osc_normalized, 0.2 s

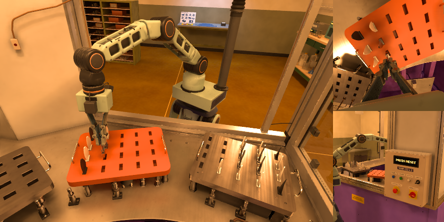R 696 31 184, 10 7 -99, -61 79 -1, 5. Base. Camera 946 520 637, -66 -52 -54, -63 77 3

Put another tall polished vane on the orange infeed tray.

[-0.003, 0.003, -0.001, 0.000, 0.000, 0.000, 1.00, 0.000, 0.000, 0.000]
